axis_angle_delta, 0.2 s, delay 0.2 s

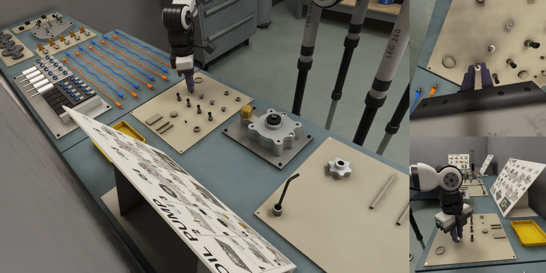R 640 -167 28, 0 0 -100, 50 87 0, 14. Base. Camera 923 521 527, -28 -65 -71, -85 51 -13

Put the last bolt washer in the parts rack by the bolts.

position: 0.1 -0.1 -0.5; rotation: -0.99 -0.06 0.10 0.2; gripper: 1.2
